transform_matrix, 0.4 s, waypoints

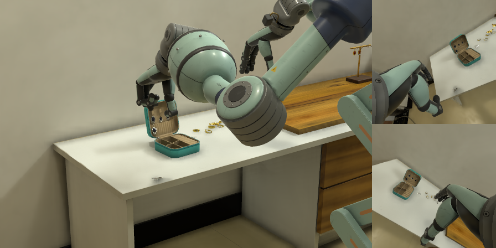R 536 85 655, 0 0 -100, 100 0 0, 96, tips 15 -12 123, 21 106 124, 4 106 125, -13 107 122. L 500 413 612, 0 0 -100, -99 -14 0, 28, tips 17 -16 108, 16 -76 108, 6 -43 74, -10 -40 67. Camera -653 1121 1046, 78 -53 -32, -56 -83 0
right matrix: 0.001 1.000 -0.001 0.536 1.000 -0.001 0.001 0.085 0.001 -0.001 -1.000 0.655; gripper: 0.096; thumb: 0.015 -0.012 0.123; index: 0.021 0.106 0.124; middle: 0.004 0.106 0.125; ring: -0.013 0.107 0.122
left matrix: 0.139 -0.990 -0.001 0.500 -0.990 -0.139 0.000 0.413 0.000 0.001 -1.000 0.612; gripper: 0.028; thumb: 0.017 -0.016 0.108; index: 0.016 -0.076 0.108; middle: 0.006 -0.043 0.074; ring: -0.010 -0.040 0.067

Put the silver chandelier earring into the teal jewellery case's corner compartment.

right matrix: 0.001 1.000 0.000 0.536 1.000 -0.001 0.001 0.086 0.001 0.000 -1.000 0.654
left matrix: 0.143 -0.990 0.004 0.525 -0.990 -0.143 0.002 0.396 -0.001 -0.005 -1.000 0.522; gripper: 0.013; thumb: 0.017 -0.025 0.106; index: 0.017 -0.066 0.107; middle: 0.006 -0.043 0.075
